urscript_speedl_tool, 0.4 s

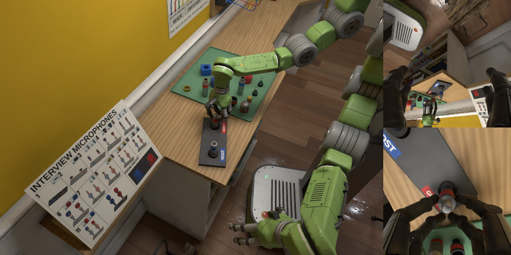R 121 873 818, 0 100 0, -76 0 64, 25, tips 18 -20 147, 18 21 147, -18 8 147, -18 -10 146. L 193 765 295, -18 87 47, -94 0 -35, 126, tips 18 74 147, 18 -74 147, -18 -74 147, -18 74 147. Base. Camera 946, 0 76 65, 100 0 0

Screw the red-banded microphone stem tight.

speedl(in_tool([0.002, -0.012, -0.002, 0.00, 0.00, 0.56]), a=5) # right
rq_move(224) # right
set_thumb([0.000, 0.016, -0.005]) # right
set_index([0.000, -0.021, -0.004]) # right
set_middle([0.000, -0.020, -0.007]) # right
set_ring([0.000, 0.018, -0.007]) # right
speedl(in_tool([0.000, 0.000, 0.000, 0.00, 0.00, 0.00]), a=5) # left
rq_move(0) # left
set_thumb([0.000, 0.000, 0.000]) # left
set_index([0.000, 0.000, 0.000]) # left
set_middle([0.000, 0.000, 0.000]) # left
set_ring([0.000, 0.000, 0.000]) # left
set_base([0.000, 0.000, 0.000])
